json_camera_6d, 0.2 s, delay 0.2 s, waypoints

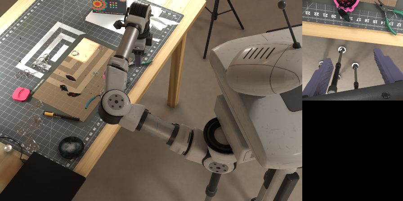R -43 -166 1883, -2 60 80, 14 -79 60, 68. Camera 2338, 3 -60 -80
{"arm": {"position": [-0.043, -0.166, 1.883], "rotation": [-0.990, -0.124, 0.063, 0.136, -0.791, 0.597], "gripper": 0.068}}

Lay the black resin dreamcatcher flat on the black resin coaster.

{"arm": {"position": [-0.121, -0.138, 1.947], "rotation": [-0.927, -0.315, 0.203, 0.373, -0.736, 0.565], "gripper": 0.068}}
